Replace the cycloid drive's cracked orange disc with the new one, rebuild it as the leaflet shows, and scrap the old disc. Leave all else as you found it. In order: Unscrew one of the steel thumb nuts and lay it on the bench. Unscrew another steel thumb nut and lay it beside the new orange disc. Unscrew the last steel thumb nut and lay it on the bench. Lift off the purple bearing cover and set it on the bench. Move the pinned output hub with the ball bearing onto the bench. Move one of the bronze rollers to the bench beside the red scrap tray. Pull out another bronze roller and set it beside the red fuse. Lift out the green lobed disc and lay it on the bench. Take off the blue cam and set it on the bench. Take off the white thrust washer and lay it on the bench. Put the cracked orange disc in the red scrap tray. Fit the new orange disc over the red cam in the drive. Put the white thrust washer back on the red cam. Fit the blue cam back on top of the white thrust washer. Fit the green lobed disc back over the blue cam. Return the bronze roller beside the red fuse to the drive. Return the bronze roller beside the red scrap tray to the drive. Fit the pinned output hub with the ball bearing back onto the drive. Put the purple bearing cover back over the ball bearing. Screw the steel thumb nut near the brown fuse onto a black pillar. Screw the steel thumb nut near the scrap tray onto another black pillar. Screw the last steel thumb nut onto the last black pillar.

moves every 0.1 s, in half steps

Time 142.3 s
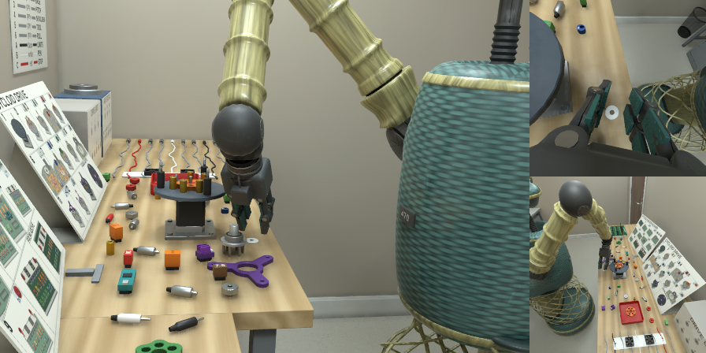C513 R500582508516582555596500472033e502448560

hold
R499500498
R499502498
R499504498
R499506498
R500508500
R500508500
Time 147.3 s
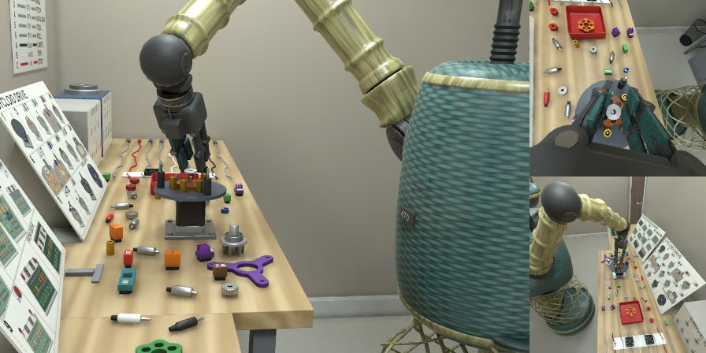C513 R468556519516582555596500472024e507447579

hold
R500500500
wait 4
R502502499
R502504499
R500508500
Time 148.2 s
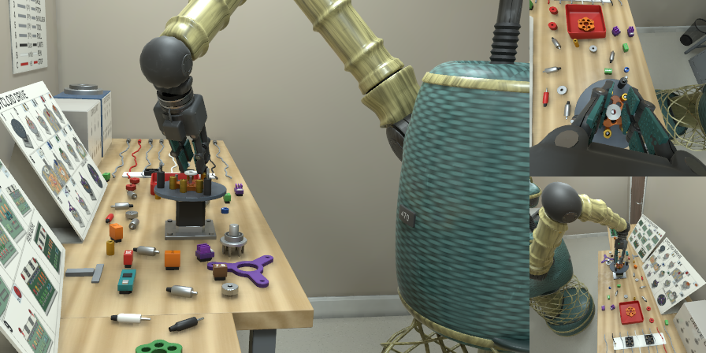C513 R468556519516582555596500472024e507447579

R500510500
R500512500
R501512497
R499512498
R500512500
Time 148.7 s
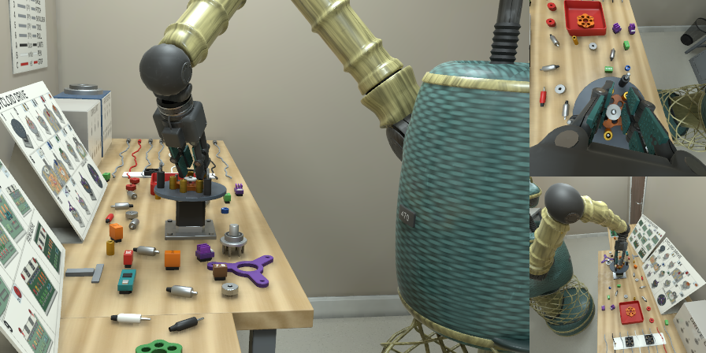C513 R468560519516582555596500472024e506448577

R500510500
R500510500
R500508500
R500500500
hold
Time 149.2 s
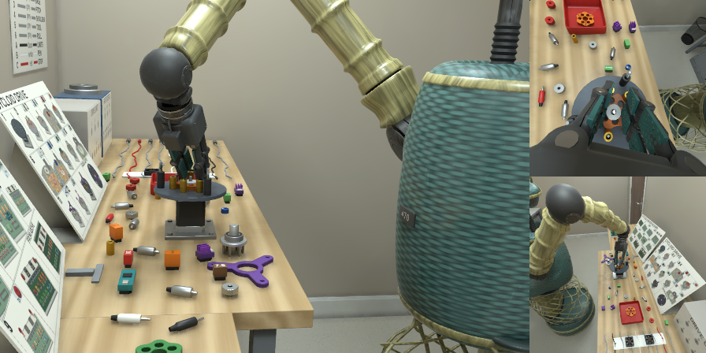C513 R468561519516582555596500472024e505448577

hold
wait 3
R500500500500500500510
R502500499500500500508
hold
hold
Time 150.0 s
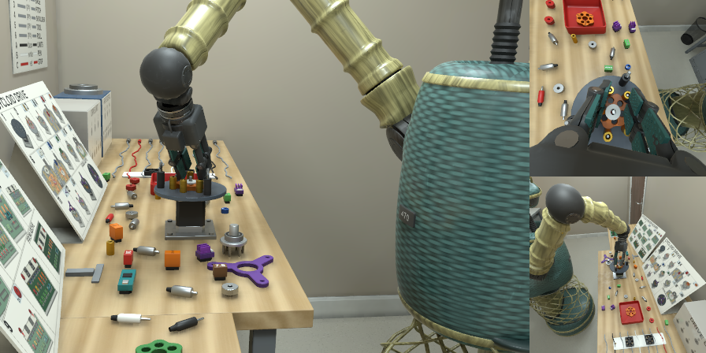C513 R468561519516582555596500472032e505448577

hold
R500496500
R500490500
R500476500
R500460500
R502452499
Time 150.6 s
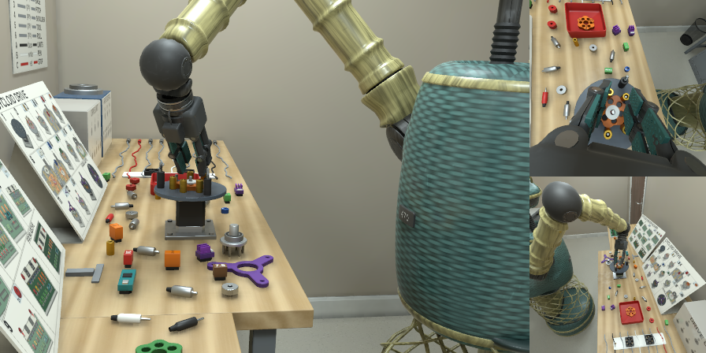C513 R468556519516582555596500472032e508446578

R502452499e519488510
R500464500e512492508
R500480500e506496504
hold
R499498498
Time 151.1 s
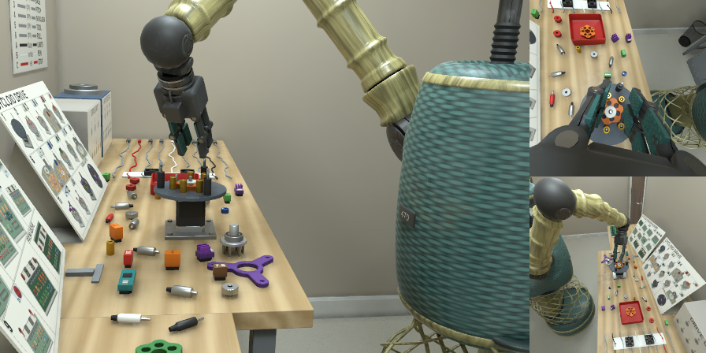C513 R468548519516582555596500472032e511444580

hold
R500500500
R503498501500500500495
R504492505500506500500
R507486512498514501500
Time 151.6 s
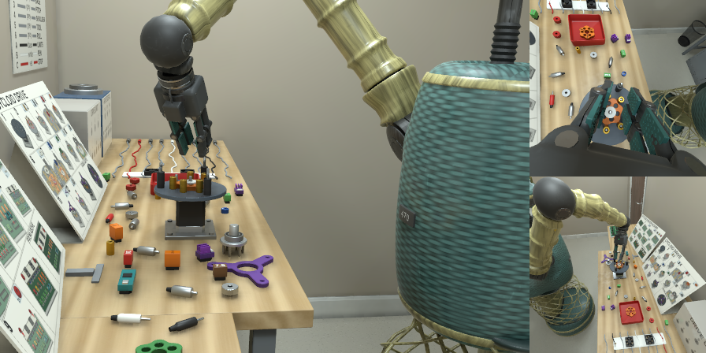C513 R468548519517582555596500471027e511444580

R518486530494536502500
R529490549491558504500e533496565
R535496564489574506500e542498584
R537502570490582508500e553500595
R539512569493584509500e562502596
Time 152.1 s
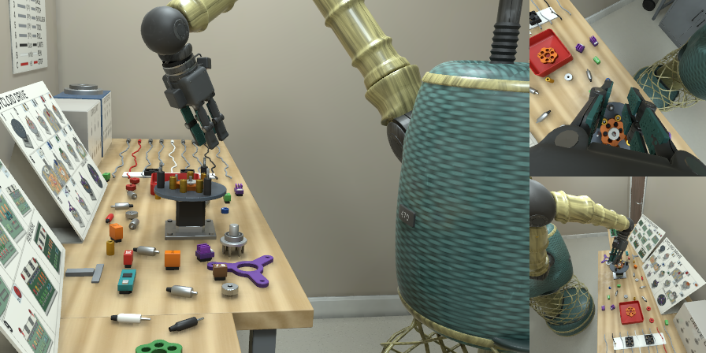C513 R476546533538587533566500425027e522442598

R539524569493582509500e567504594
R537544565495580510500e563508588
R533564560497574510500
R522580543498552507500
R512590526500530504500e491520522
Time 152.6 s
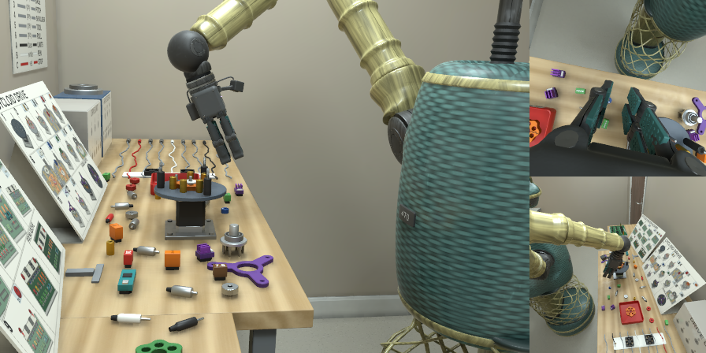C513 R485560549542591501503500400027e536445619

R504592509501512502500e465524504
R501586502e457524493
R502568499e462518489
R500548500501500502500e471514492
R499528498
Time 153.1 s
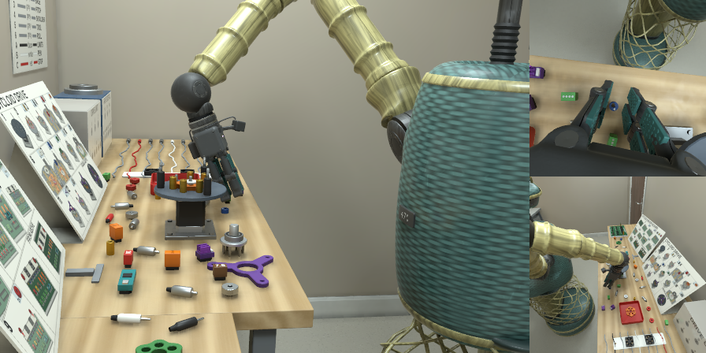C513 R485580550541591499497500400027e526451618

R499514498
hold
R502500499
hold
hold
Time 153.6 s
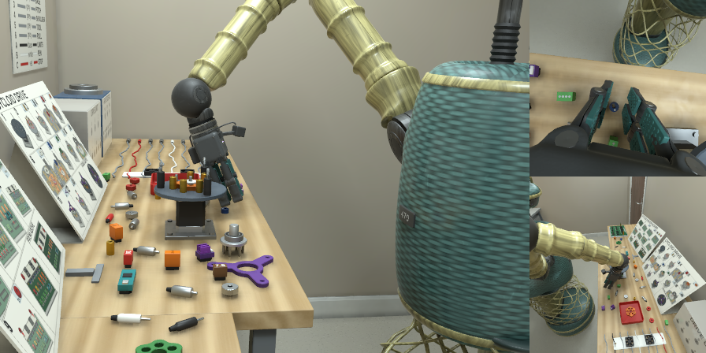C513 R485582550541591499497500400027e525451618

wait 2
R500502500500498500500
R500504500500496500500
R500504500
R501506497
R501506497
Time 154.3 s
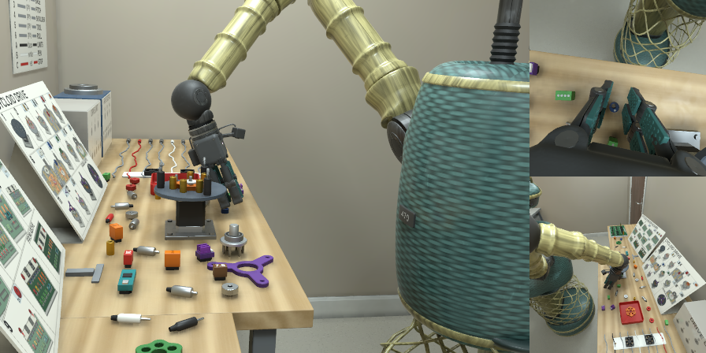C513 R485584550541591500499500400027e524452617

R500506500
R500506500
R500508500
R499508498
R500506500
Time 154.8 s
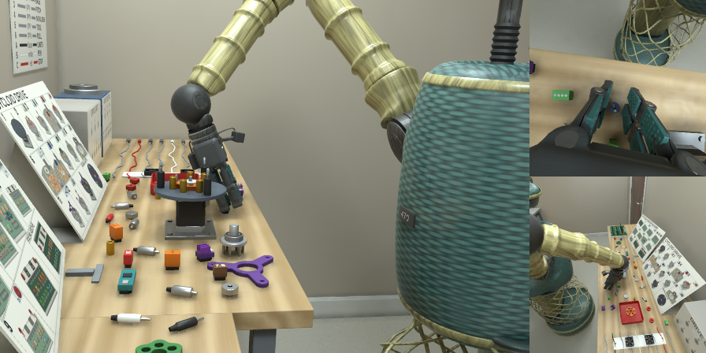C513 R485586550541591500499500400027e522452617

R502506499
R502506499
R500506500
R500506500
R500506500
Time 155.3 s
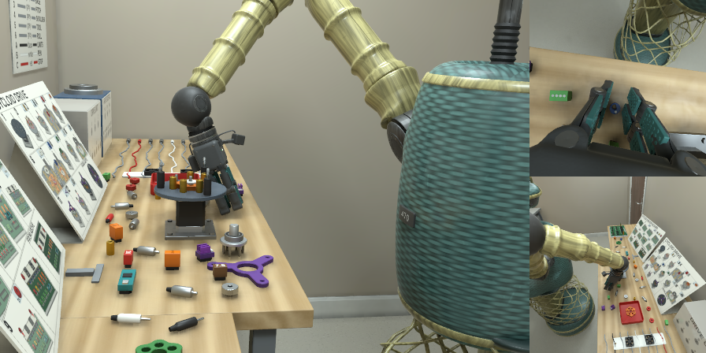C513 R485587550541591500499500400027e522453616

R500500500
hold
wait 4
R502498499
hold
R500498500
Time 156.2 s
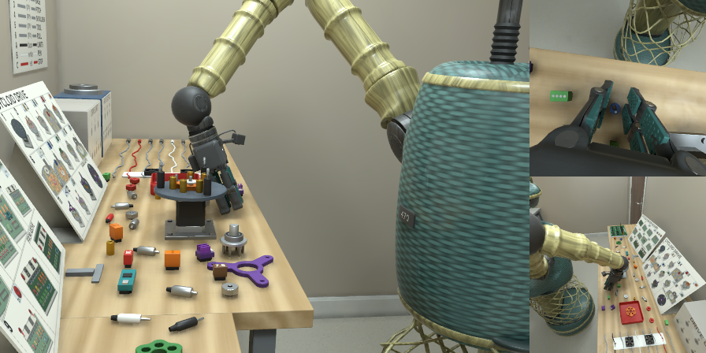C513 R485587550541591500499500400027e522452616

hold
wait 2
R501500497500500500486
hold
R500498500
R500498500
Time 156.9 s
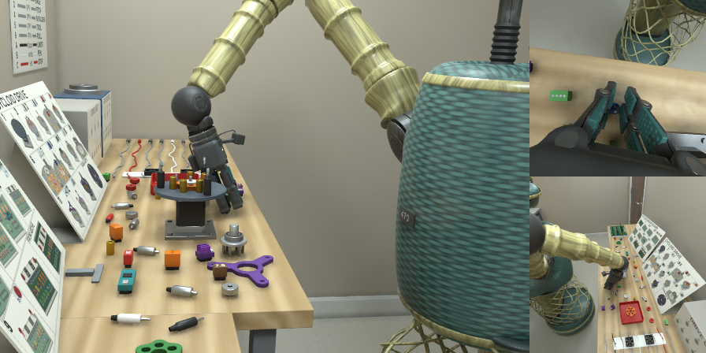C513 R485587550541591500499500400017e522452616

hold
R500500500500500500495
hold
hold
hold
